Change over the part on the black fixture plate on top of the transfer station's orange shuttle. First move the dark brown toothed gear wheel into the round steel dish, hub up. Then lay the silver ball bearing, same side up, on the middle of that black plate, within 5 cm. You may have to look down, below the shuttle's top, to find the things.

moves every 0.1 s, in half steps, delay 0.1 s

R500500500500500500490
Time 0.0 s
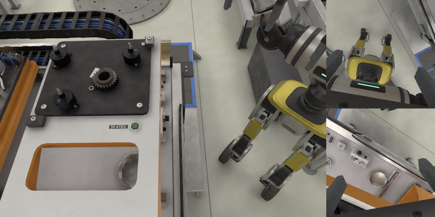C557 R546592377500600500571500429110e554570441 L582592325500600500429500571110e636569289

R486502498498514502500
R466508491496536506500
R446512487492558510500
R432516484488572512500
R426518484486576512500e496502500
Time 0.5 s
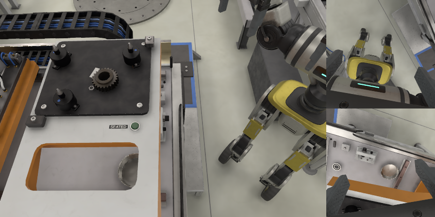C557 R536595375493600495537498407100e555570441 L582592325500600500429500571110e636569289

R424518486484578512500e490504500
R424520486482578510500e482510500
R426522486480576507500e482510498
R424520486478576505500e476512497
R424518488476578505500e478510495
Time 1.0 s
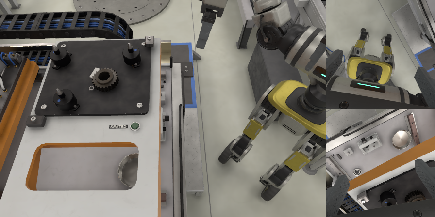C557 R515600371479597488466482408100e550572440 L582592325500600500429500571110e636569289

R424518488474576503500e474512495
R426518488474576501500e476512493
R426520488472576501500e484506492
R426520490470574501500e478512493
R428520490468574499500e476512493
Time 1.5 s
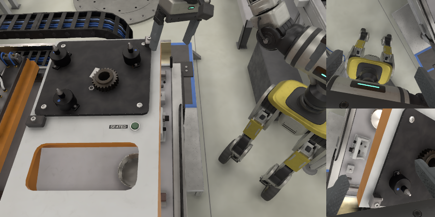C557 R494606367468593483416464460100e544575438 L582592325500600500429500571110e636569289

R428522492466574497500
R426520494466572495500
R424518494464570493500
R424520492462570493500
R426520490462570493500
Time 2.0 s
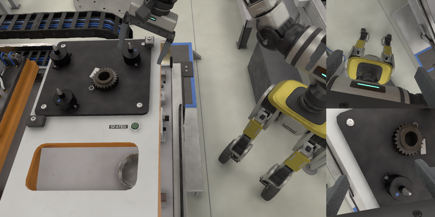C557 R473612365460589478412469535100e539576434 L582592325500600500429500571110e636569289

R428518490462570491500e477508473
R428518490460568489500e467520477
R434516492464558489500
R448512495472544491500
R470506497482528494500
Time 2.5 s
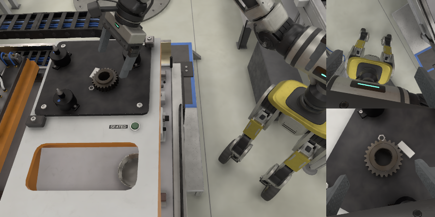C557 R455616363455585474445496584100e532579426 L582592325500600500429500571110e636569289

R488502498
hold
hold
R500502498
R486508492
R474518485
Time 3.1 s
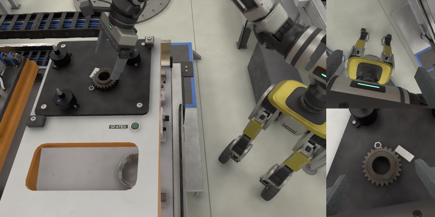C557 R454617363455585474450500586100e532579425 L582592325500600500429500571110e636569289

R476540489
R486556496
R494554500
R498540498
R500522498
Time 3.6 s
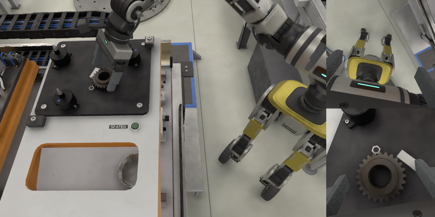C557 R449627361455585474449500586100e528582423 L582592325500600500429500571110e636569289

hold
hold
hold
R500500500500500500460
R500500500500500502460
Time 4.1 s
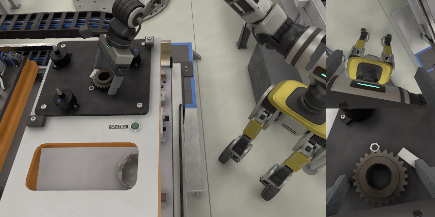C557 R449630360455585474449500586082e528583423 L582592325500600500429500571110e636569289

R500500500500500502460
R500500500500500500490
R500496500500500500490
R504476498500500500490
R514454496
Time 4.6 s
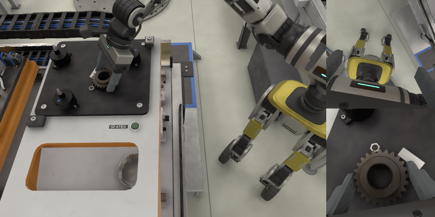C557 R449629360455585474450500586076e528582423 L581593325500600500429500571110e636569289

R546446487
R579456480e529478529
R597474478e529486537
R599488479e529486535
R601502481e523496533
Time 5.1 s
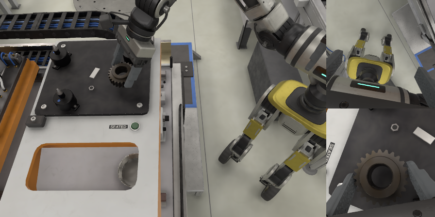C557 R469621356454585474450499586076e535577430 L582592325500600500429500571110e636569289

R603506481e521496529
R602512483e521492521
R599516481e514496516
R597526480e510498508
R590532484e504500504
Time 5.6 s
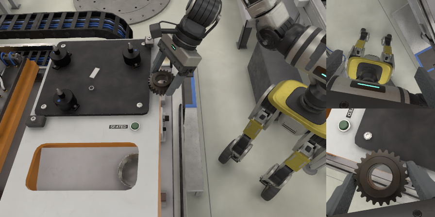C557 R496626351454585474450500586076e540576435 L582593325500600500429500571110e636569289

R570536486e494504498
R544534487e492502492
R520522493
hold
hold
